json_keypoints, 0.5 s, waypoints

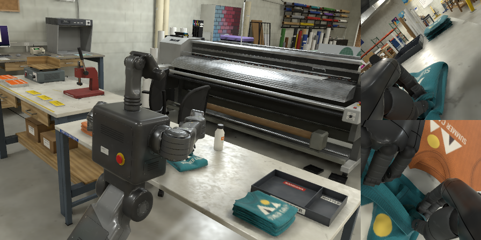R 559 143 41, 0 -34 -94, 17 93 -33, 1, tips 15 38 124, 20 54 125, 3 53 126, -12 48 121, -28 50 110. L 430 171 41, 0 -48 -88, -7 88 -48, 0, tips 11 -39 124, 17 -52 126, 4 -53 126, -13 -50 122, -28 -50 110. Base. Camera -757 -922 778, 72 63 -31, 67 -74 6
{"right": {"points": [558.3, 184.0, 153.8, 557.2, 133.8, 44.4, 560.6, 152.9, 37.5], "thumb": [14.6, 38.4, 124.4], "index": [19.9, 54.4, 125.4], "middle": [3.3, 53.5, 125.7], "ring": [-12.3, 48.5, 121.5], "little": [-28.2, 50.2, 109.6]}, "left": {"points": [430.5, 228.5, 146.3, 429.8, 179.8, 36.2, 431.1, 162.3, 45.8], "thumb": [11.3, -38.5, 123.6], "index": [17.3, -51.8, 125.8], "middle": [3.7, -53.0, 126.1], "ring": [-12.9, -49.7, 122.1], "little": [-28.2, -50.4, 109.6]}, "base": [0.0, 0.0, 0.000]}

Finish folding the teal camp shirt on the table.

{"right": {"points": [560.3, 176.7, 156.4, 554.9, 122.5, 46.2, 565.6, 172.7, 33.7], "thumb": [15.0, 22.2, 124.0], "index": [21.0, 71.1, 125.1], "middle": [4.0, 70.9, 125.1], "ring": [-12.1, 70.5, 121.8], "little": [-27.9, 72.5, 109.1]}, "left": {"points": [432.1, 221.0, 152.3, 431.8, 199.8, 31.2, 431.4, 150.6, 51.6], "thumb": [15.3, -22.2, 124.7], "index": [21.2, -70.4, 125.7], "middle": [4.0, -70.3, 125.3], "ring": [-12.7, -69.7, 121.8], "little": [-27.9, -72.8, 109.1]}}
